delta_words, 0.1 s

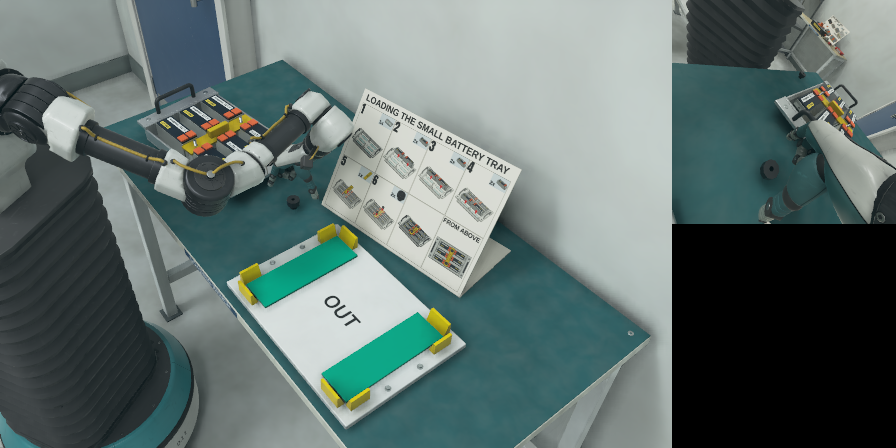R -117 1044 1197, 0 100 0, -92 0 40, 72, tips 15 -12 123, 15 105 124, 6 44 74, -10 40 67, -21 39 62. Base. Camera 1104, -1 70 72, 100 1 0

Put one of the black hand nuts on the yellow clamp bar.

R down 1 near 1 close 15t500516502i500490502m500500500r500500499l500500498 B500500500
